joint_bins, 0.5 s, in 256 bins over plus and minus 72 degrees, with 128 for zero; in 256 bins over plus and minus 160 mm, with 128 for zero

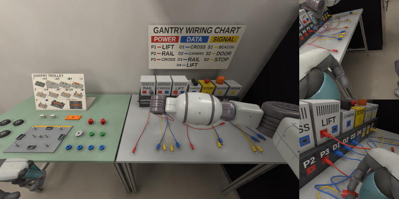R joints 97 36 -90 112 35 -106 152, 732 -113 93, 41 15 -90, 33 -94 0, 0, tips 24 43 133, 27 69 136, 9 56 78. L joints 88 115 -86 134 126 -55 -55, 296 413 143, -22 -13 -97, -50 86 0, 11, tips 24 -36 133, 26 -81 135, 8 -54 93. Torso joints 479. Base. Head 0 37. Camera 203 0 606, 80 0 -60, 0 -100 0

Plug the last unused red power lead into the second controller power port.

124 112 134 93 136 116 146 0 128 128 128 128 128 128 128 128 128 128 128 128 128 128 128 128 24 128 128 128 128 128 128 128 128 128 128 128 128 128 128 128
